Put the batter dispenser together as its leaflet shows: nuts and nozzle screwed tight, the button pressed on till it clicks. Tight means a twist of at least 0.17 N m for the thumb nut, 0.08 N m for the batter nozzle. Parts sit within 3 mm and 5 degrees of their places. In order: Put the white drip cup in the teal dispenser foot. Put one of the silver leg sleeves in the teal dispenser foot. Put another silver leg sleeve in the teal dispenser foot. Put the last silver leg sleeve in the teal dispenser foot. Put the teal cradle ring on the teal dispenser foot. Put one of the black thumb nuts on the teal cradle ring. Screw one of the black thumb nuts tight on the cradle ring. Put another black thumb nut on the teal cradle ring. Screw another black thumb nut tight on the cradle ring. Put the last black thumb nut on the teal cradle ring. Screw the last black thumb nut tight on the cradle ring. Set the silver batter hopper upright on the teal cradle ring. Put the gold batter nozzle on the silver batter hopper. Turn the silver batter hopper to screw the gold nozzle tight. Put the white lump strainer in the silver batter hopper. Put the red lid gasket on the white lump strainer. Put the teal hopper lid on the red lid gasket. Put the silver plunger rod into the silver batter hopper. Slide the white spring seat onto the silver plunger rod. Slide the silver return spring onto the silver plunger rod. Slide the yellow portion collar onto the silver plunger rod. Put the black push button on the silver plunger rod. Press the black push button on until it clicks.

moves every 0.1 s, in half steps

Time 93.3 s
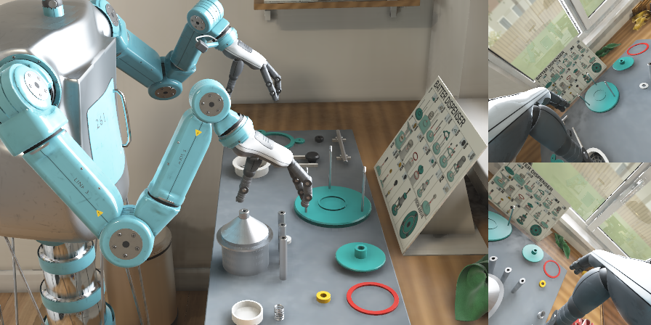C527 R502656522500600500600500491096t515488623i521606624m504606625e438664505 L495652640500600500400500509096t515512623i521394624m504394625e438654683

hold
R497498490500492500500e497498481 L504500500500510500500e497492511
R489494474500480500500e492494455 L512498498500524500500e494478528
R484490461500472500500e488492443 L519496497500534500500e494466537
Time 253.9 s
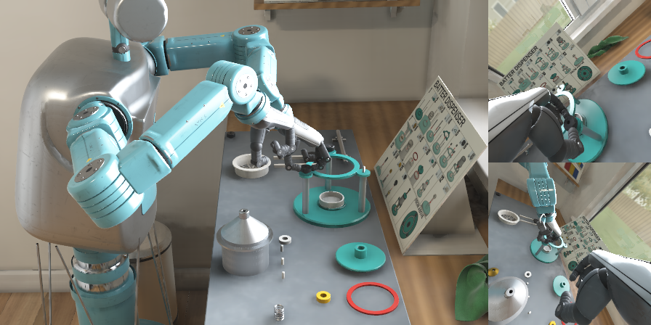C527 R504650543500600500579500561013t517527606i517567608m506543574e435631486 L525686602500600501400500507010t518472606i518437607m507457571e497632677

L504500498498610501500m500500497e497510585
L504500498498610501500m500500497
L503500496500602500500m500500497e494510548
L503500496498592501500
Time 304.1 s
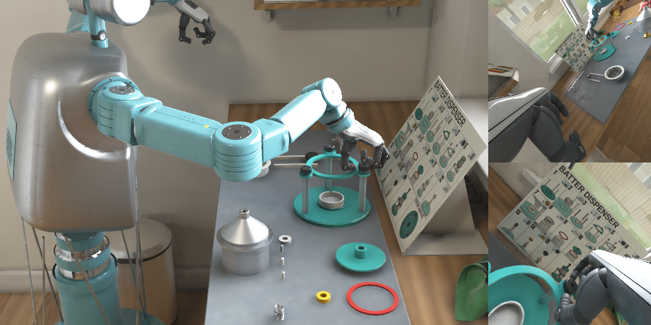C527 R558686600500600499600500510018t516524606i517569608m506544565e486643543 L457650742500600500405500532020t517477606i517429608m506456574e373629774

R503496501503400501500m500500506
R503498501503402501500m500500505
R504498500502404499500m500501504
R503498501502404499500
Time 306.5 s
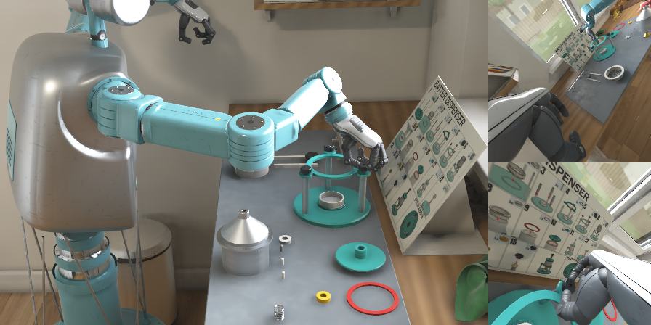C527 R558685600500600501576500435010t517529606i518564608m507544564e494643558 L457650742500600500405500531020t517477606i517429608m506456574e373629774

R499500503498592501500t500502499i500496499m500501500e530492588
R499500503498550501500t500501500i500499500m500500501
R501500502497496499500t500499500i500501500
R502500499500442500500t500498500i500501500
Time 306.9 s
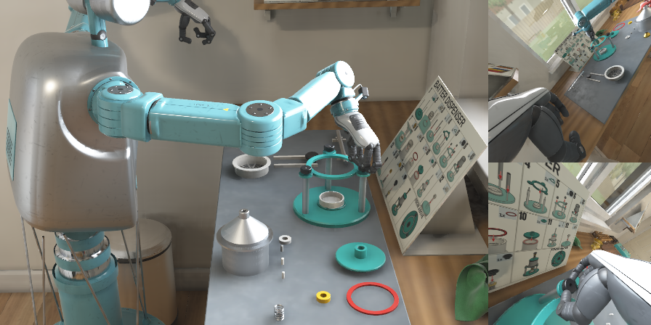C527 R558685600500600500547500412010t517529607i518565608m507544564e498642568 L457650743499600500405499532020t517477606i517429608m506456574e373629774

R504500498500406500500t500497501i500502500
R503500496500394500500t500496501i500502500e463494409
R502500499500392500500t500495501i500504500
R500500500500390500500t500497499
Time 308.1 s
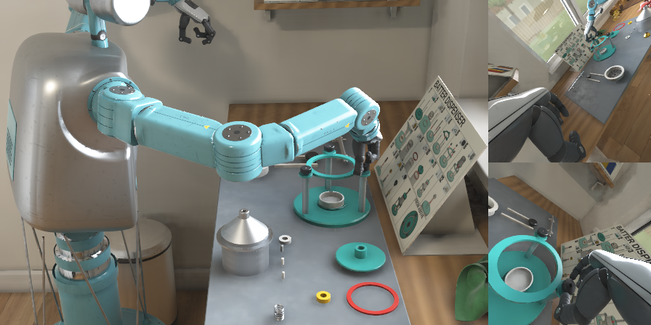C527 R559685601500600500544501590017t517524607i518570608m507543574e488644546 L457650742500600500405500531020t517477606i517429608m506456574e373629774

R501500502500410500500
R499500503500420500500i500494500
R497500504500452500500t500501500i500499499
R498500501497492499500t500499499i501498498
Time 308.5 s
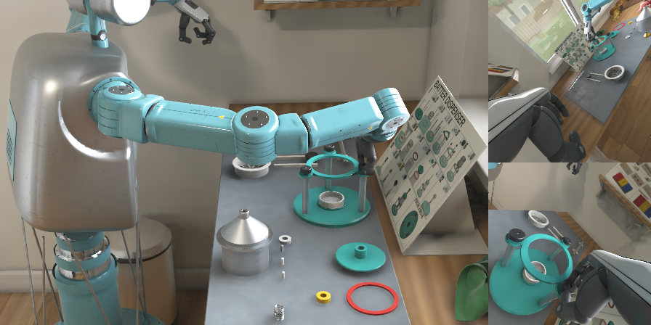C527 R559685601500600501492499600011t517527607i517564608m507543574e496643563 L457650743499600500405499531020t517477606i517429608m506456574e373629774

R501502497497536499500t500502498i501496498m500500498e479500448
R501502497498570501500t500504498i501495498m500500497
R498500496500586500500m500500497
R499500498500592500500t501505498i501494498m500500497
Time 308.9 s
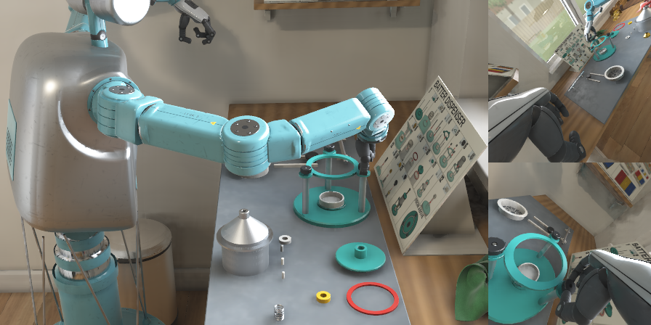C527 R559685601500600500532500595010t517528606i518563607m507544571e490644549 L457650742500600500405500532020t517477606i517429608m506456574e373629774

R499500498500596500500m500500497
R499500498502596499500m500500497
R497502499501596497500t500504498m500500497
R497502499499598498500
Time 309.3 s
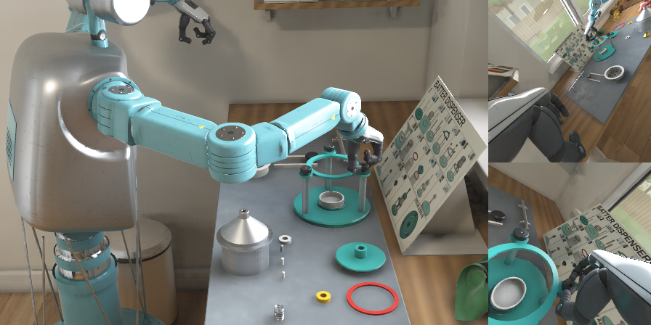C527 R559685600500600500585500552010t518529606i518564608m507544568e484642540 L457650742499600500405500532020t517477606i517429608m506456574e373629774

R497502499500598500500m500500497e513490516
R498502501500602500500
R498502501500608500500
R498500501499610498500m500501498
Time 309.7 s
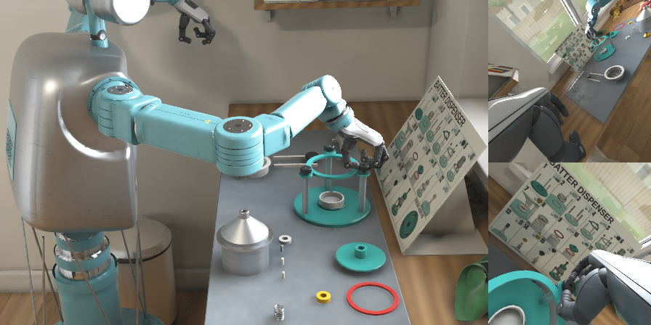C527 R558685600499600501598501481010t517529606i518564608m507544565e489641547 L457650742499600500405499531020t517477606i517429608m506456574e373629774

R498500501497610499500e543498581
R498500501497610499500
R498502501497610499500e540498601
R499502503497580499500
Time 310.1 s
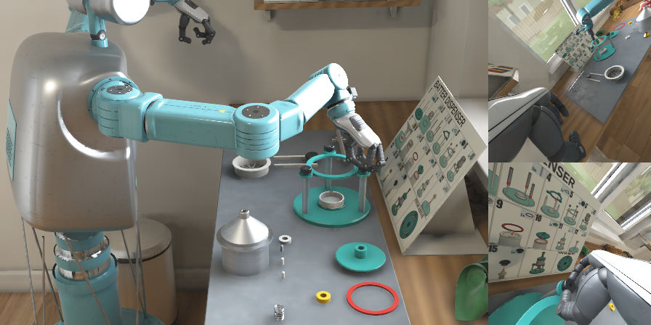C527 R558685600500600501555501417010t517529606i518564608m507545563e497641565 L457650742499600500405499531020t517477606i517429608m506456574e373629774

R499500503
R498500501500508500500
hold
Rt501503499
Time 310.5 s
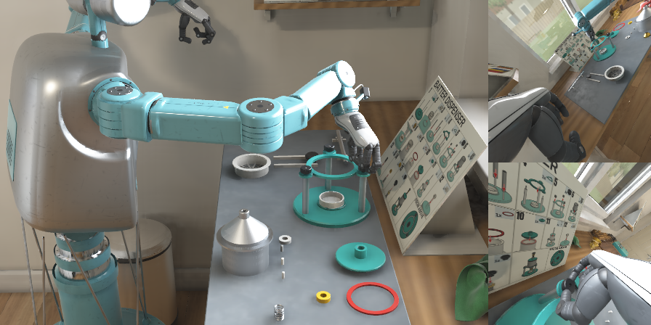C527 R558685600500600500541500409010t518529606i518564608m507545563e498641569 L457650742500600500405500531020t517477606i517429608m506456574e373629774

R500500500500498500500t500501500i500497499
R501502502500494500500t499500500i500501500
R503502501500464500500t499499500
R504502498500424500500t499498500i500502500e476492429
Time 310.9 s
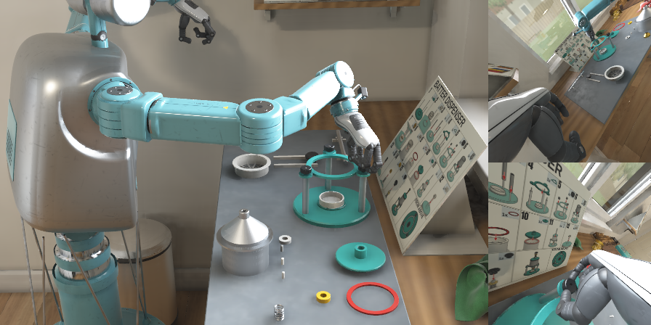C527 R558685601500600500551500414011t517529606i518566608m507545563e498641567 L457650743500600500405500531020t517477606i517429608m506456574e373629774

R503500496500398500500t500496501i500502500
R501500497502392499500t500495500i500504500
R501500497502392499500i500503500
R502500499502392499500t499499499m500499504e454498425
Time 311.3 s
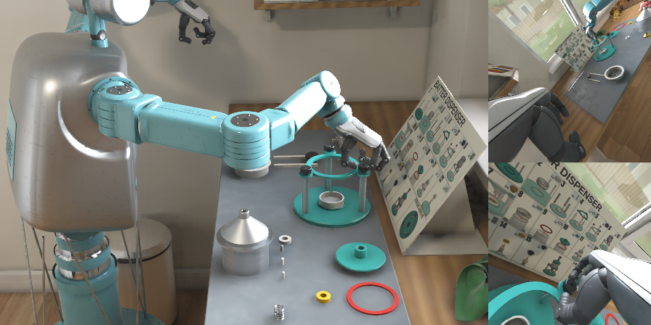C527 R558686600499600500596500473018t517524607i518569608m507545563e490641549 L457650742500600500405500532020t517477606i517429608m506456574e373629774

R503498501502394499500i499501500m500499507
R503498501502396499500t500501500m500498507
R504498500502402499500m500500506
R504498500502406499500m500500504
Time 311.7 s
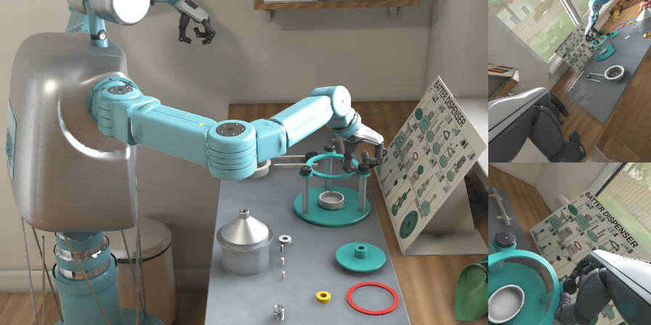C527 R559686600500600499589501546017t517524606i517570608m507543571e484641540 L457650742500600500405500532020t517477606i517429608m506456574e373629774

R504498500502408499500m500501503
R503500501500408500500
R502500504500406500500t500502500i500498500
R502500504500408500500t500505500i500495500
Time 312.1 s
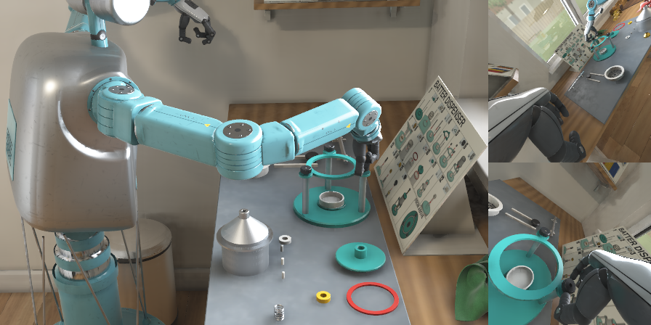C527 R559685601500600499540501591017t517525606i517570608m507544574e488643547 L457650742500600500405500531020t517477606i517429608m506456574e373629774

R501500502500412500500i500495500
R499498503500426500500i501495500
R497498504500460500500t500497500i501494500
R498500501498500501500e499492498
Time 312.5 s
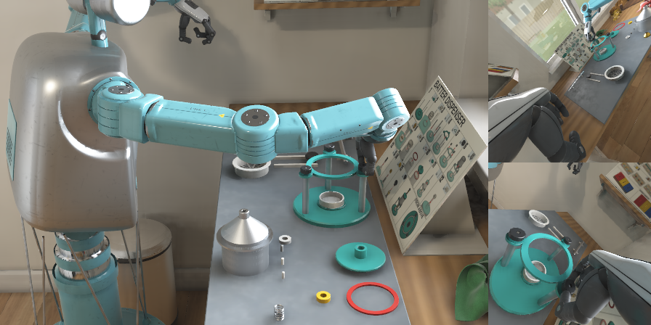C527 R559685601500600501492499600012t517527607i518564608m507544574e496643563 L457650743499600500405499531020t517477606i517429608m506456574e373629774

R501500497497544499500t500500499i500499499
R502500495497574499500t500504498i500499498
R500500496500588500500t500506498i500496497m500500497
R501500497502594499500t500505498i501494497
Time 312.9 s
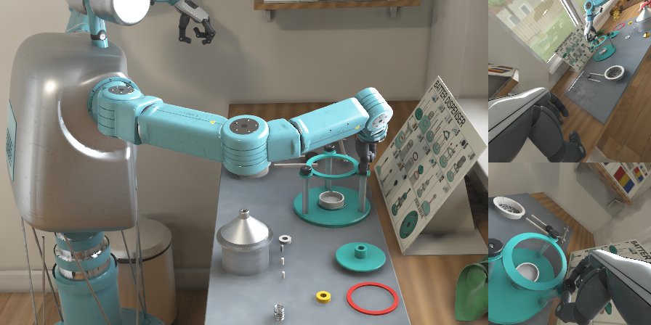C527 R559685601499600499535501593011t517528606i518563608m507544573e489643548 L457650742500600500405500532020t517477606i517429608m506456574e373629774

R499500498502596499500m500500497
R499500498502592499500t500505498i501493497m500500497e474482464
R497500499502592499500m500500497
R497500499500594500500m500500497
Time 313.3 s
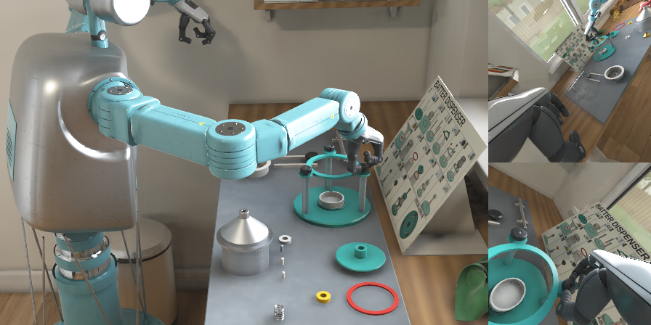C527 R559685600500600500587500550010t517529606i518563608m507544569e484640540 L457650742499600500405500531020t517477606i517429608m506456574e373629774

R498500501500598500500
R498500501500602500500i501493497m500500497
R498500501500606500500
R498500501500610500500e542494571
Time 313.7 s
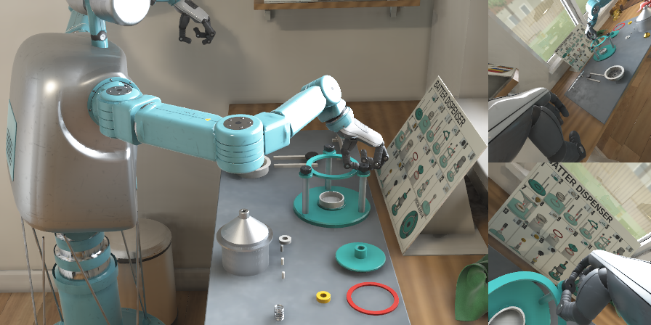C527 R558685600500600501598500479010t517529606i518564608m507544566e489640547 L457650742500600500405499531020t517477606i517429608m506456574e373629774

R498500501498610501500m500501497
R498500501498610501500
R498500501498606501500t501503499i501494498
R499500503498572501500t500501499i500497499m500500501
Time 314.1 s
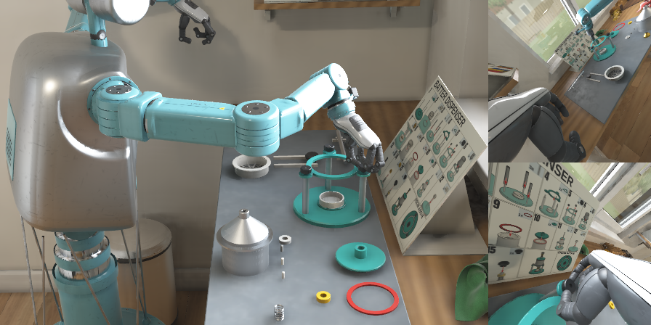C527 R558685600500600501554500416010t517529607i518564608m507545563e497640565 L457650742499600500405499531020t517477606i517429608m506456574e373629774

R499500503498524501500t500499500i500501500m500499502
R500502500498468501500e492492472
R502502499498422501500t500498500i500502499
R501502497501398502500t500497500i500502499
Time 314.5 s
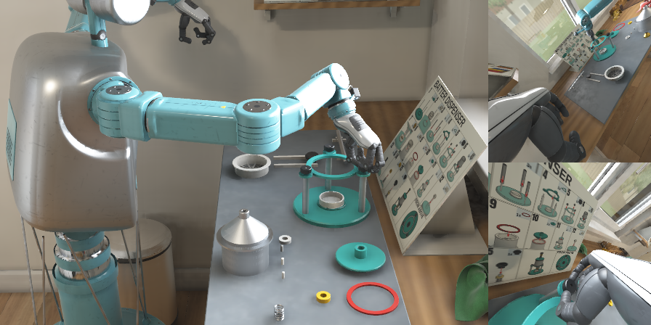C527 R558685600501600500566499425012t517528607i517565608m507544565e496639562 L457650743499600500405500532020t517477606i517429608m506456574e373629774

R502500499501390502500t499495502i499504500
R500500500501390502500t499495501e457498419
R500500500500390500500t500499499i500503500m500500504
R500498500502394499500m500500506
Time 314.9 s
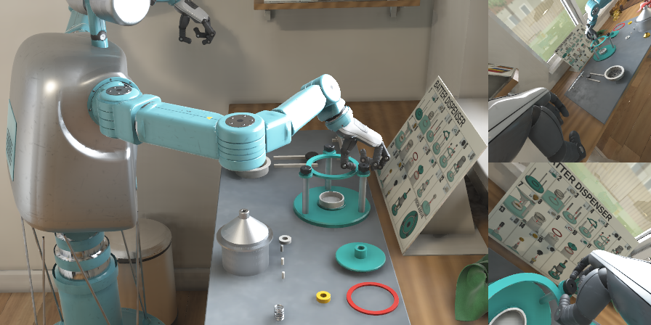C527 R558686600500600499600500494019t516523607i517569608m507544566e487639545 L457650742500600500405500531020t517477606i517429608m506456574e373629774

R502498499503398501500m500500506
R503498501503402501500m500500505
R504500500502406499500m499500504
R504500500502408499500
